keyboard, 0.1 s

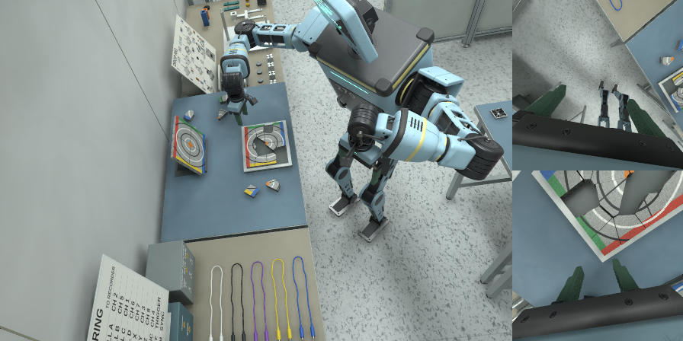R -246 1229 1176, 0 100 0, -34 0 -94, 52. L 159 985 685, 1 100 0, -65 0 76, 110. Base. Camera 2158, -12 80 58, 99 15 0

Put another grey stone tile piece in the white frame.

R> d3 r1 s28 e1
